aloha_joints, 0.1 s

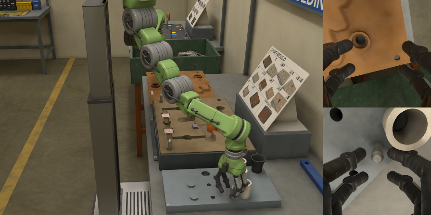R joints 57 42 -1 48 145 109 138, 383 -664 72, 0 0 -100, 64 -76 0, 26, tips 19 -21 147, 18 21 146, -18 22 146, -18 -21 146. L joints 72 -23 73 64 63 -151 -28, 202 559 196, 0 0 -100, -95 32 0, 63, tips 18 39 147, 18 -39 147, -18 -39 147, -18 39 147. Torso joints 805. Base. Camera 66 -1657 891, 6 90 -43, 100 -7 0
[1.250, -0.393, 1.271, 1.110, 1.093, -2.634, -0.481, 0.50, 0.018, 0.039, 0.147, 0.018, -0.039, 0.147, -0.018, -0.039, 0.147, -0.018, 0.039, 0.147, 0.997, 0.740, -0.024, 0.845, 2.531, 1.898, 2.406, 0.21, 0.019, -0.021, 0.147, 0.018, 0.021, 0.146, -0.018, 0.022, 0.146, -0.018, -0.021, 0.146, 0.805, 0.000, 0.000, 0.000]

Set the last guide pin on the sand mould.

[1.250, -0.393, 1.271, 1.110, 1.093, -2.634, -0.481, 0.50, 0.018, 0.039, 0.147, 0.018, -0.040, 0.147, -0.018, -0.039, 0.147, -0.018, 0.039, 0.147, 0.996, 0.737, -0.025, 0.847, 2.536, 1.890, 2.411, 0.21, 0.019, -0.021, 0.147, 0.018, 0.021, 0.146, -0.018, 0.022, 0.146, -0.018, -0.021, 0.146, 0.805, 0.000, 0.000, 0.000]
